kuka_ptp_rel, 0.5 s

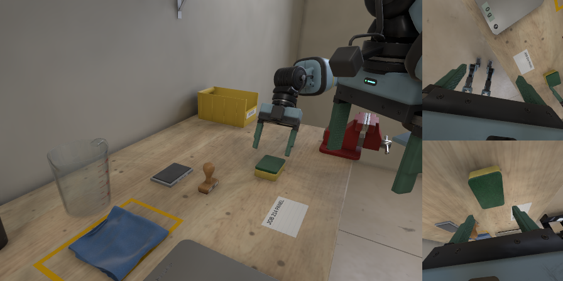R joints 105 108 -74 128 -71 64 -27, 366 -424 83, 36 35 -86, -71 71 0, 83. L joints 129 -2 -65 82 99 -115 88, 428 -60 238, 0 0 -100, 0 -100 0, 110. Torso joints 399. Camera 718 202 403, -24 -88 -40, -97 26 2

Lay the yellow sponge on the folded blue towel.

R: PTP_REL {A1 -0.84, A2 2.58, A3 -2.66, A4 0.45, A5 0.63, A6 -3.02, A7 -3.37}
L: PTP_REL {A1 0.04, A2 -0.06, A3 0.01, A4 0.06, A5 0.03, A6 -0.01, A7 0.12}
